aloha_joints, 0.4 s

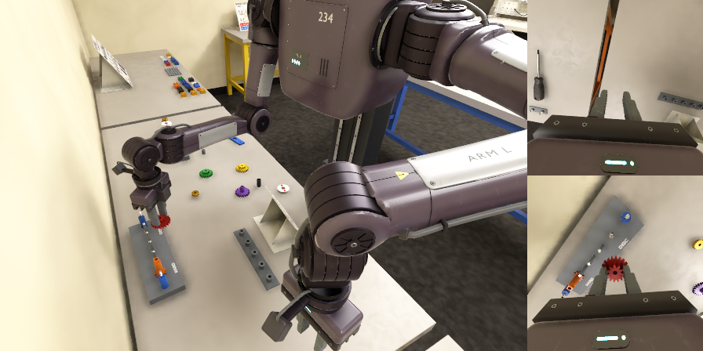R joints 10 -2 -7 88 -4 -98 62, 502 -167 112, 0 0 -100, -79 -62 0, 29. L joints 87 69 -102 105 -75 -5 125, 430 344 211, 0 0 -100, 0 -100 0, 28. Torso joints 880. Base. Camera 630 475 699, -49 -63 -60, -79 61 0
[1.512, 1.202, -1.783, 1.831, -1.311, -0.092, 2.188, 0.25, 0.175, -0.027, -0.116, 1.543, -0.062, -1.718, 1.085, 0.26, 0.880, 0.000, 0.000, 0.000]

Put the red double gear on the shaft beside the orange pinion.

[1.512, 1.202, -1.783, 1.834, -1.312, -0.093, 2.190, 0.25, 0.323, -0.069, -0.209, 1.344, -0.019, -1.673, 1.151, 0.00, 0.880, 0.000, 0.000, 0.000]
